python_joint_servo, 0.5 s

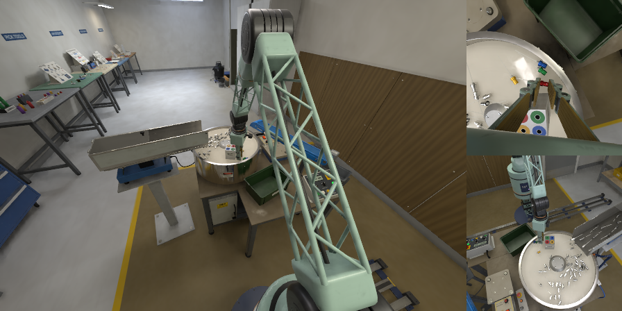R joints 4 50 97 -9 26 -52, 888 -82 34, 12 -8 -99, -82 56 -14, 23. Torso joints 155. Camera 62 188 769, 74 -20 -64, -26 -97 0
arm.servo_j([0.068, 0.876, 1.694, -0.159, 0.454, -0.899])
arm.gripper.move(0.023)
torso.move(0.155)

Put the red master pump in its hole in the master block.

arm.servo_j([0.096, 0.880, 1.608, -0.170, 0.557, -0.702])
arm.gripper.move(0.020)
